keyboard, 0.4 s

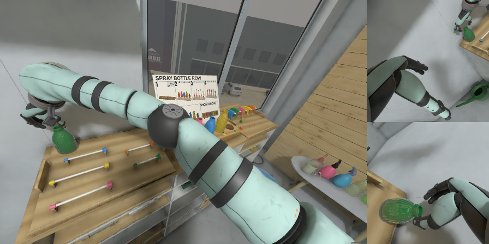R -383 288 323, -4 93 37, -99 0 -12, 40, tips 12 13 104, 18 66 106, 3 65 105. L -455 78 -53, 0 100 0, 50 0 -86, 81, tips 13 10 103, 18 -89 104, 3 -90 105. Base. Head -31 19. Camera 414, 8 55 83, 99 -15 0

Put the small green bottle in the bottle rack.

R> d1 f17 w6 x5 thumb 1 2 0 index 0 -2 0 middle 0 -1 0
